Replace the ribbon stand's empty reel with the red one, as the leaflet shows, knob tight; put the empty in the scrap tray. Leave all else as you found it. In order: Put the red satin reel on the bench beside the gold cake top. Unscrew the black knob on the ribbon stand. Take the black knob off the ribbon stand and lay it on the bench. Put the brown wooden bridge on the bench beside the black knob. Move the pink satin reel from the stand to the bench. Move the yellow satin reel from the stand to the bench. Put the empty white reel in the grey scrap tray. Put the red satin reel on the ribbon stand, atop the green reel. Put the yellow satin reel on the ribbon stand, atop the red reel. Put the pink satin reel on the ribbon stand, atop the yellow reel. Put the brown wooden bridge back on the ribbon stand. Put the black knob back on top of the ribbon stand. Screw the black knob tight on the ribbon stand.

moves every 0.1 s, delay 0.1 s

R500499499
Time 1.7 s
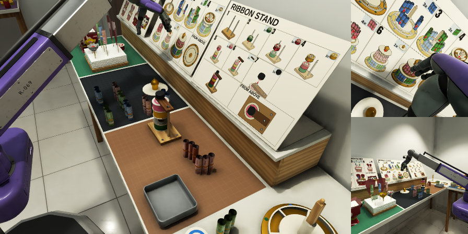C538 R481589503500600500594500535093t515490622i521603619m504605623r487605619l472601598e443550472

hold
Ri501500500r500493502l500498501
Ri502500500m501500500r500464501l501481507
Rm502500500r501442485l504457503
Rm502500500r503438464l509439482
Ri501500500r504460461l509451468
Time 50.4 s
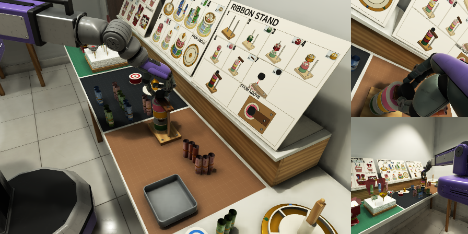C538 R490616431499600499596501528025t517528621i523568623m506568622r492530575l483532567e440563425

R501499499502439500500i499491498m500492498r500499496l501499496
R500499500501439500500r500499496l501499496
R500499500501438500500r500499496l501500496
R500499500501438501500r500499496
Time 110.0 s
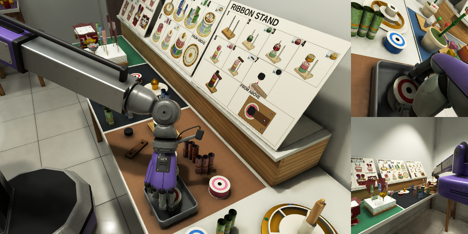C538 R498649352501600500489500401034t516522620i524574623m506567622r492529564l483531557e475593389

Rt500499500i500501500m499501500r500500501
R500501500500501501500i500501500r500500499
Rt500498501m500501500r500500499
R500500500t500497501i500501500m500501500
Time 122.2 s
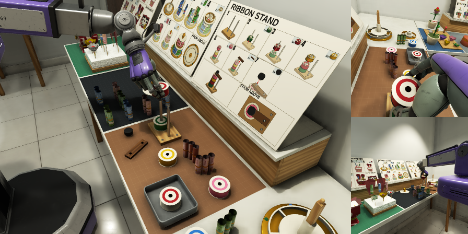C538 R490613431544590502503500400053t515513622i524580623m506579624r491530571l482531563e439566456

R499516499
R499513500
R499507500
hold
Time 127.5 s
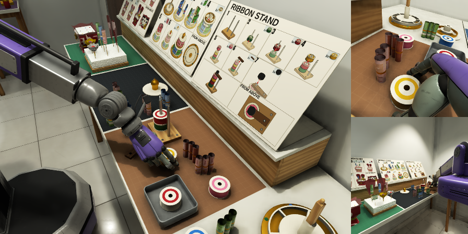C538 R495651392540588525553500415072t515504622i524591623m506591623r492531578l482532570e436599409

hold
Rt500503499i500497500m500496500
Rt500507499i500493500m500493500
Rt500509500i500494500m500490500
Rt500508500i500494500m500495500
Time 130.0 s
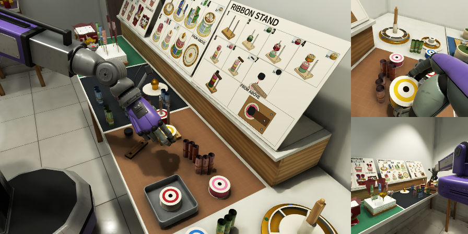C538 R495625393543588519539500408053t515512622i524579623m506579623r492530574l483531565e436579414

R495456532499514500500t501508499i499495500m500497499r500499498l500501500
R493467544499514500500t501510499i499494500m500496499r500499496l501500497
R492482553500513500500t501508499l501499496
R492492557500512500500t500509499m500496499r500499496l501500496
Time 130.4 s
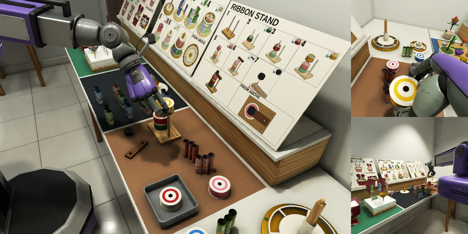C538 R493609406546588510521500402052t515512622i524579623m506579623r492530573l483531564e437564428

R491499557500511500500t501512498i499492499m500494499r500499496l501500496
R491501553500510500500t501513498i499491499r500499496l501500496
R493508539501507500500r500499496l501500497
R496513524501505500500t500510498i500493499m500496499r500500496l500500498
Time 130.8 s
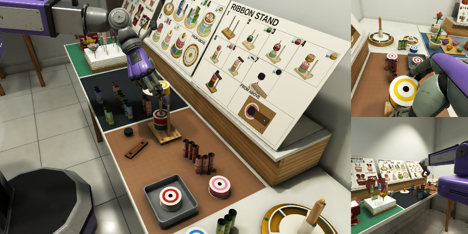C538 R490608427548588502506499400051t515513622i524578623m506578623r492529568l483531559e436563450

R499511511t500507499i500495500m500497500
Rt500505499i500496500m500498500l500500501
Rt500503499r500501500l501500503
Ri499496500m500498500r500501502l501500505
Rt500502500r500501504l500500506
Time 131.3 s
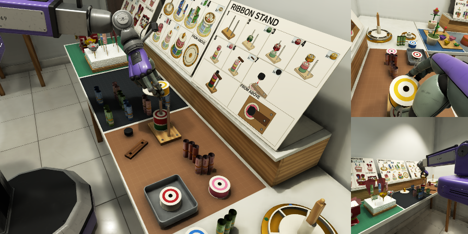C538 R489611431548588501503500400052t515513622i524579623m506579623r492529566l483531558e437566456

R499501499500500502500t500501500r499501504l500500506
R498502499501500505500r499500504l500501505
R498507498501500506500m500499499l500501504
R499514498i500497500r500500502l500501503
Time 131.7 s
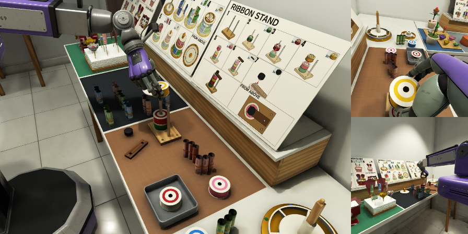C538 R489612431545589502503500400053t515511623i524579623m506579623r492530572l483531564e438566456

R499517499l500500503
R500516500t500502499i500498500
R500510500t501503499i500497500
Rt501505499m500498500r500500498l501500500
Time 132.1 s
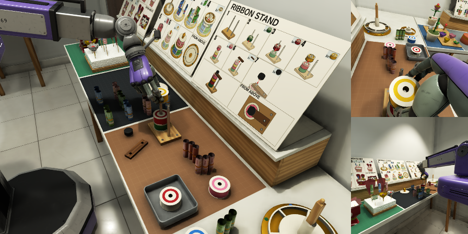C538 R489618431542591502503501400053t515511622i524579623m506579623r492530575l482531567e439570455

Rt501508499i499494500m500496500r500500497l501500498
Rt501512498i499492499m500494499r500499496l501500496
Rt500513498i499491499m500493499r500499496l501500496
R499501500t500511498m500494499r500499496l501500496
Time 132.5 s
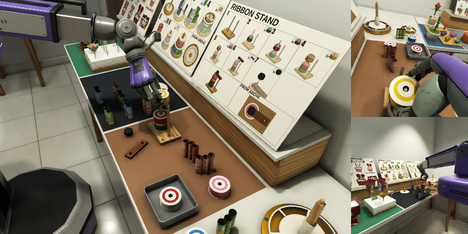C538 R489619431542591502503501400051t516513622i524579623m506579623r492530573l483531565e439571455

R500509500t500508499i499493500m500496499r500499496l501500496
R500519499t500506499i499495500m500498500r500499496
R500525499t500504499i499496500l501500499
R500527500t500503499m500499500r500501499l500500502
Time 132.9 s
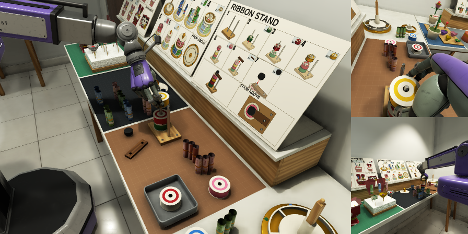C538 R489623431542591502503501400051t515513622i524579623m506579623r492529569l483531560e439574455

R500522500i500496500r500501501l500500504
R499516500t500502500i500496500r500501503l500500505
R499508499t500501500r499501503l500501505
Rt500504499i499495499m500497499
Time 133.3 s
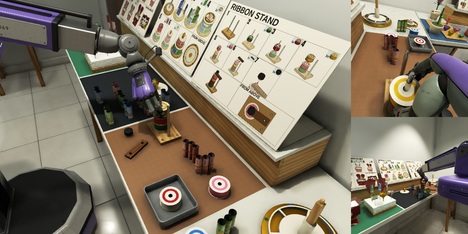C538 R489632431542591502503501400052t515512622i524580623m506579623r492530570l483531562e440582456

Rt501506499i499495500r500500499l501500501
Rt500504499i499496500m500498500
Rt500503499m500499500l501500500
Rt500501500i500498500r500500499
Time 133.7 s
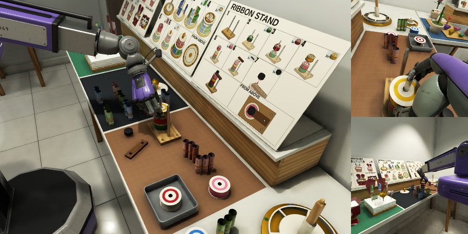C538 R489633431542591502503501400052t515512622i524579623m506579623r492530572l483531564e440582455

Rt500499500i500499500m500499500r499500501l500500501
Ri500501500m500501500
R500499500501501500500
Rt500499500i500501500m500502500
Ri500501500
R499492500t500495500i500505500m500505500
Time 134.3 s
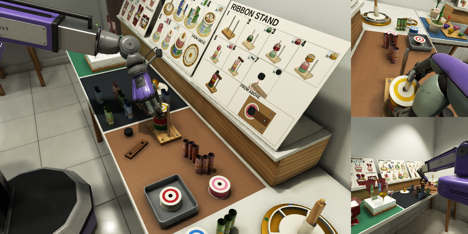C538 R489633431542591502502502400055t515510622i524581623m506580623r491530573l482531565e440582455

R499479500500499500500t500493500i500509500m500509500r500501502l500501502
R500464500i500509500m500509500r500501503
R500452500r500501503l500501502
R505452492499498500500r500501502l500501502
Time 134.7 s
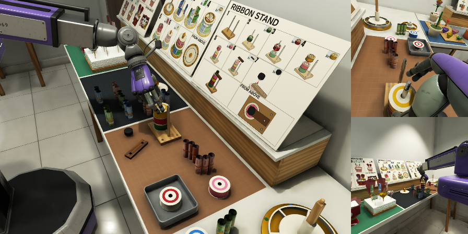C538 R489623431542591503503502400071t515504622i524590623m506589623r491531575l482532566e440576455

R514460478499495499500m500501500r500500502l500501504
R523475463500491499500t500501500
R530488452500489499500r500500501
R533496447500488498500
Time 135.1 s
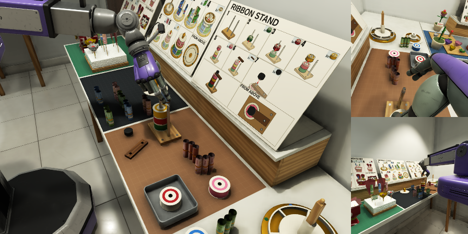C538 R495610421542591506511501401072t515504622i524590623m506591623r491531578l482532570e442563448

R534499446500488498500l500500501
R533499446500487498500
R533499445500487498500
R533499446500488498500
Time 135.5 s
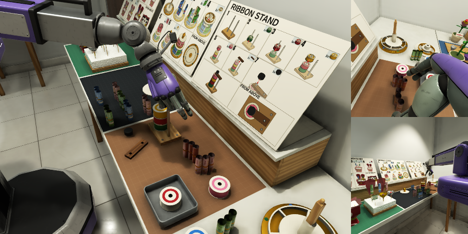C538 R509609401541590514529502404072t515504622i524590623m506591623r491531579l482532570e452563427

R534499446500488498500
R534502447500487498500
R533507447500486498500
R530518450500485498500
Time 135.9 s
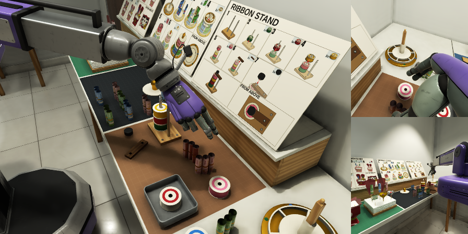C538 R523610380539589521545502411072t515504622i524590623m506591623r491531579l482532570e462564404

R526531457500484498500
R520544468500483498500
R512552480500484498500
R504551490500487498500
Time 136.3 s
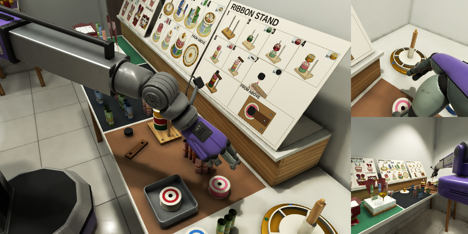C538 R532623365535589530564501423072t515504622i524590623m506591623r491531579l482532570e472574381

R500542496500490499500
R499526499500494499500
R499511500
hold
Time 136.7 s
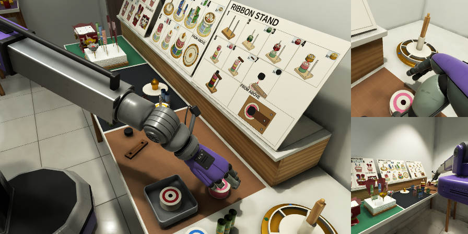C538 R533638363532588534573500432072t515504622i524590623m506591623r491531579l482532570e473589374

hold
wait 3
R499499502
hold
hold
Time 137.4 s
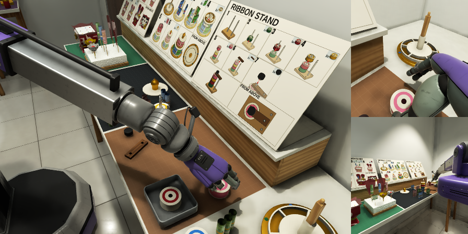C538 R533638363532588534573500432072t515504622i524590623m506591623r491531579l482532570e473590374

hold
R499508500
R498517500
R498524500
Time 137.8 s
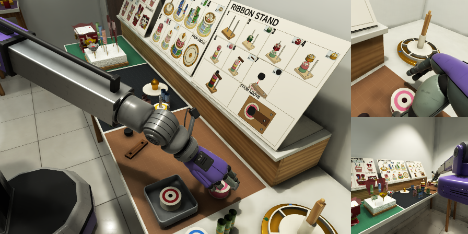C538 R533640363532588534573500432072t515504622i524590623m506591623r491531579l482532570e472591374

R499524501
R499521501
R499514500
R499507500
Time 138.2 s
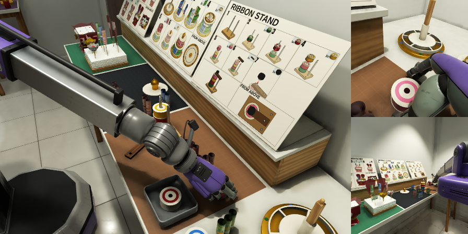C538 R533649363532588534573500432072t515504622i524590623m506591623r491531579l482532570e473599374

hold
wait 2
Rt500504500i500497501m500497500
Rt500507500i500494501m500493500
Rt500510499i500490500m500490499
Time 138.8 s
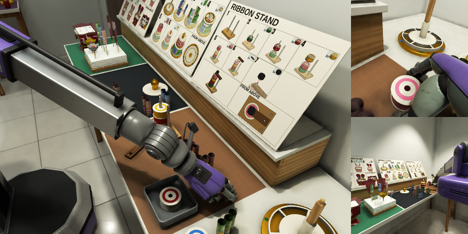C538 R533651363532588534573500432069t515506622i524589623m506589623r491531579l482532570e473601374

Rt500504499i500499500m500498499r500500499
Rt501518497i499493500m500492498r500499496l501499498
Rt500494500i500502500m500498500r500500499l500500501
Rm500500501
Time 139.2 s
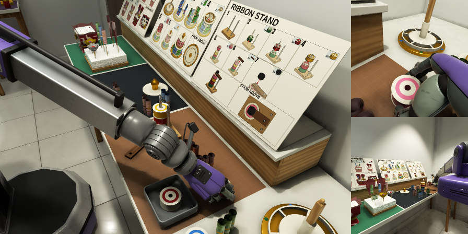C538 R533651363532588534573500432053t515515621i524583623m506583622r491531577l482532569e473601374

Rt501513498i499493500m500492499r500500499l501500500
Rt502535491i499483499m500483496r500499496l501500497
Rt504546484i498476497m499477493l502499496
Rt504541485m499477493r500499496l502499496
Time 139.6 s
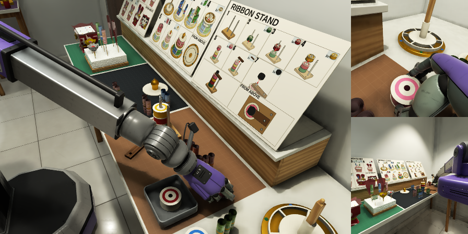C538 R533651363532588534573500432050t516515622i524581623m506580622r491531576l482532568e473601374

R499498500t503538487i498479497m499477494r500499496l502500496
R499490500500501500500t502534489i499481498m500480495r500499496l501500496
R499478500500502500500t502529491i499485498m500484496r500499496l501499496
R499463501500505500500t501523494i499490499m501489498r500499496l501499496
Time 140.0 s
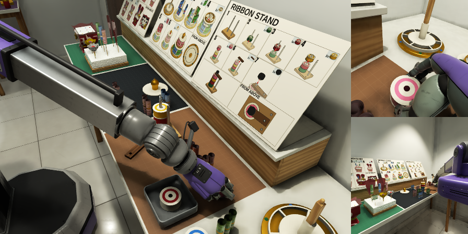C538 R533649363533588534572500431050t515515622i524580623m506579622r492530572l483531563e472600374

R499451501500508500500t500516497i499494500m500492499r500499496l501500496
R498444502500510500500t500511498i500497500m500494499r500499496
R497440504500511500500t500507498i500498500m500496499r500499496
R492442511500512500500t500505499i500499500m500497499r500500496l500501499
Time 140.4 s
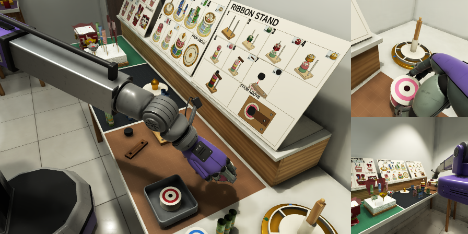C538 R532629363536588530564500423052t515514622i523581623m506580623r492528568l484530558e472585377

R487447521500513500500t500503500r500501498l500500501
R478458534500514500500t500505499i500497500m500494499l500500502
R472470543499514500500t500510498i499494500m500492499r500501498
R468484549499513500500t501514498i499493500m500491499l500500501
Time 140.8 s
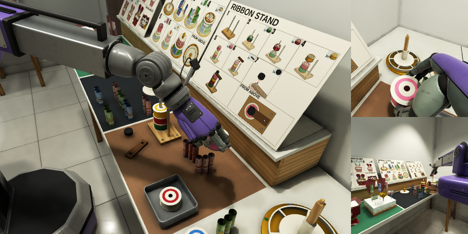C538 R526610373541588523549500413052t515514622i524581623m506580622r492529566l483531558e467567390

R468493552500513500500r500500497l501500500
R467498553500512500500t501516498i500493500m500491499l501500499
R466500554500511500500
R466500554500511501500t500515498
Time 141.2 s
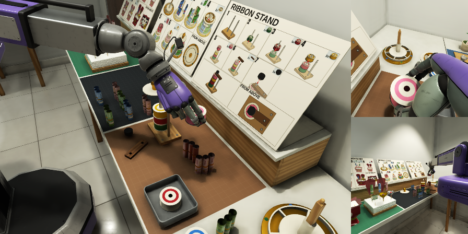C538 R514607393545588515533499405051t515514622i524580623m506580623r492529565l483531557e456563413

R467500553501512501500t500514498i499494500
R467501553501512501500t500513498i499495500m500492499
R467502552500511501500t501512498m500493499r499500498
R467502550500511501500
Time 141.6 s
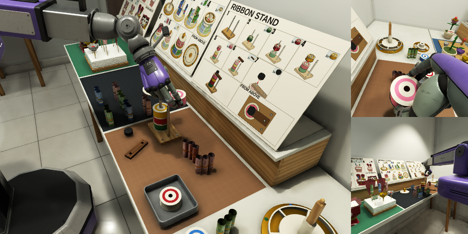C538 R501607413547588508517500401051t515514622i523580623m506580623r492529565l483531557e446563435

R470502547501510501500
R478508536501507501500
R486513522500504501500
R493511510500502501500
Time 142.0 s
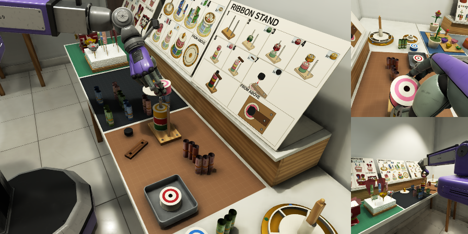C538 R490609429548588502504499400051t515514622i523580623m506580623r492529564l483531556e438563453

hold
R499501500
hold
hold
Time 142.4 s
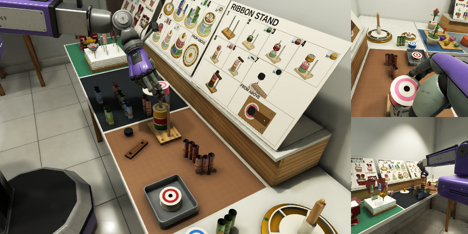C538 R489611431547588501503499400051t515514622i523580623m506580623r492529564l483531556e437566456

hold
hold
hold
R500500499
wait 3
R499501500501500504500
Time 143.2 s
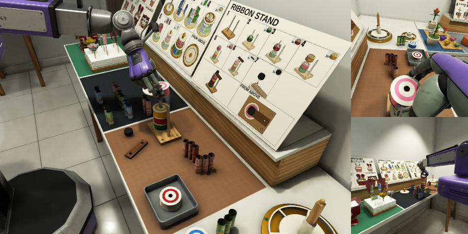C538 R490611431547588501503500400051t515514622i523580623m506580623r492529564l483531556e437566456

R498504500501500507500
R499510500
R499516500500500502500
R499517500
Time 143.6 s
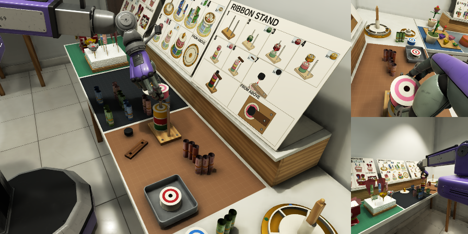C538 R489614431541591502503501400051t515514622i523580623m506580623r492529564l483531556e439566456

R499514500
R499507500
hold
hold
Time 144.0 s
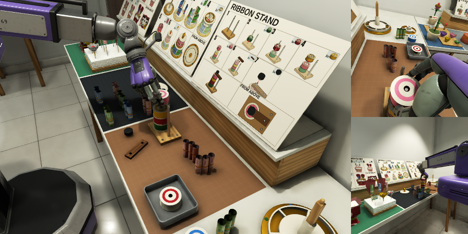C538 R489619431541591502503501400051t515514622i523580623m506580623r492529564l483531556e440571456

hold
R500507499
R499514500
R499517500
R499513500
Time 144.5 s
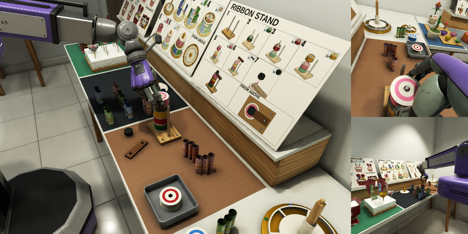C538 R489622431541591502503501400051t515514622i523580623m506580623r492529564l483531556e440573456

R499507499
R499502499
hold
hold
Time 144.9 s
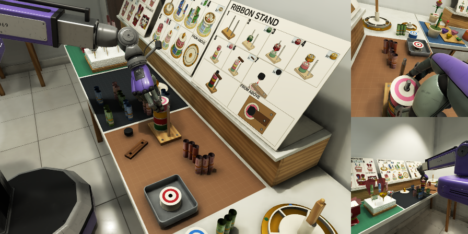C538 R489626431541591502503501400051t515514622i523580623m506580623r492529564l483531556e440576456

R500499500t500506499i500498500m500496499r500500499l500500501
Rt499500500i499500500m500501500r500500501l500500501
Rt500499500i500501500r499500500l501500500
R499499500500501500500i500501500m500501500r500500499l501500500
Rt500499500i500501500m500501500r500500499
R500497500t500499500i500501500m500501500
R500491499t500494500i500505500m500505500r500500501l500500501
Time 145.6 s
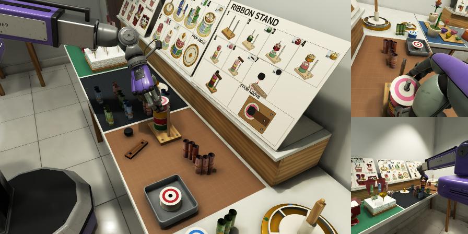C538 R489626431541591502502501400055t515512622i523582623m506581623r492529565l483530556e440576456

R500483499500499500500t500492500i500510499m500510500r500500503l500501505
R499474499r499502509l500499507
R498468498500499500500i500505499l500501509
R494467491499496502500i500501500r499501506l500501505
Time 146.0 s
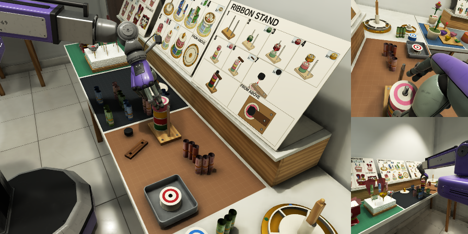C538 R489620431541591502503501400071t515505622i523590623m506590623r492529569l483531560e440571456

R487472482498492503500i500499500r500501504l500501503
R480482471497487505500r500501503l500501502
R475492464496484506500r500501503l500501502
R475501462496483506500l500501505
